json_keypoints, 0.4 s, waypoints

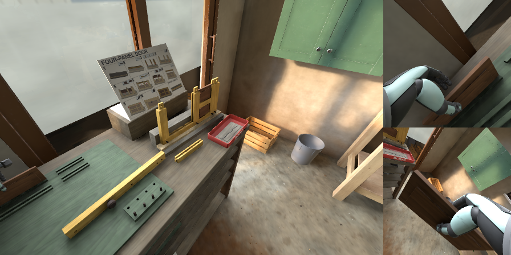R 453 -477 1212, 0 -1 -100, 100 0 0, 9, tips 13 26 105, 20 47 106, 5 48 105. L 263 773 936, -1 -2 -100, -42 -91 2, 39, tips 13 -12 105, 20 -63 105, 5 -64 105. Base. Head 14 36. Camera 104 56 1462, 76 19 -63, 25 -97 1
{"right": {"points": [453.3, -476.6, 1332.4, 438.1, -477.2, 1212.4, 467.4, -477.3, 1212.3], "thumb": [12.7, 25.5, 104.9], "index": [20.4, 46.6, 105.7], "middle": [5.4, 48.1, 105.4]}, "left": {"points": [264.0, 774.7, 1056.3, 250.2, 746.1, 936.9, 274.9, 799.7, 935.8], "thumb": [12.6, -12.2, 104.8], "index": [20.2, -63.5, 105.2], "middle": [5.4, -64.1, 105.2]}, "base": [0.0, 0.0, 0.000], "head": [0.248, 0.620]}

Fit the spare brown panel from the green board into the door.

{"right": {"points": [453.2, -477.4, 1331.5, 442.6, -477.5, 1211.5, 462.6, -477.3, 1211.5], "thumb": [16.0, 40.4, 100.7], "index": [18.1, 37.0, 101.9], "middle": [5.2, 44.1, 103.2]}, "left": {"points": [263.6, 774.6, 1032.3, 253.2, 752.6, 912.7, 271.9, 793.2, 911.9], "thumb": [12.8, -19.5, 104.8], "index": [20.2, -55.4, 105.2], "middle": [5.4, -56.0, 105.3]}, "base": [-0.3, 0.2, 0.000]}
